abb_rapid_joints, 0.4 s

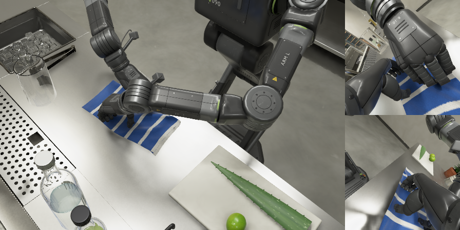R joints 72 38 -84 100 101 -57 -46, 401 -50 22, 0 2 -100, -15 99 2, 52, tips 15 13 125, 21 80 125, 4 80 125, -13 81 122, -28 83 109. L joints 70 19 -77 77 88 -58 -31, 499 -35 21, 0 -1 -100, -15 99 -1, 52, tips 15 -14 124, 21 -81 126, 4 -81 125, -12 -81 122, -28 -83 109. Torso joints 342. Camera 850 549 862, -44 -45 -78, -72 70 0
T_ROB_R: MoveAbsJ [72.0,38.4,-84.2,100.2,100.7,-57.3,-45.7], vmax, fine, tool0;
T_ROB_R: g_MoveTo 52.1;
T_ROB_R: Set_thumb [15.2,13.3,124.6];
T_ROB_R: Set_index [21.0,80.3,125.2];
T_ROB_R: Set_middle [4.4,80.5,125.3];
T_ROB_R: Set_ring [-12.7,81.4,122.0];
T_ROB_R: Set_little [-27.6,82.8,109.5];
T_ROB_L: MoveAbsJ [69.9,19.2,-76.7,77.4,88.0,-58.0,-30.8], vmax, fine, tool0;
T_ROB_L: g_MoveTo 52.0;
T_ROB_L: Set_thumb [15.2,-13.5,124.3];
T_ROB_L: Set_index [20.9,-80.5,125.7];
T_ROB_L: Set_middle [4.2,-80.6,124.8];
T_ROB_L: Set_ring [-12.1,-81.0,122.0];
T_ROB_L: Set_little [-27.6,-82.5,109.1];
Set_torso [341.5];

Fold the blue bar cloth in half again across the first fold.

T_ROB_R: MoveAbsJ [70.8,38.1,-84.5,99.4,100.2,-56.7,-46.6], vmax, fine, tool0;
T_ROB_R: Set_thumb [15.3,13.1,124.6];
T_ROB_R: Set_index [21.0,80.1,125.2];
T_ROB_R: Set_middle [4.4,79.9,125.3];
T_ROB_R: Set_ring [-12.7,81.2,122.0];
T_ROB_R: Set_little [-27.6,82.6,109.5];
T_ROB_L: MoveAbsJ [68.8,19.0,-76.9,76.5,87.6,-57.2,-31.8], vmax, fine, tool0;
T_ROB_L: g_MoveTo 51.8;
T_ROB_L: Set_thumb [15.2,-13.1,124.3];
T_ROB_L: Set_index [20.9,-80.3,125.7];
T_ROB_L: Set_middle [4.1,-80.7,124.7];
T_ROB_L: Set_ring [-12.1,-80.8,122.0];
T_ROB_L: Set_little [-27.7,-83.3,108.9];
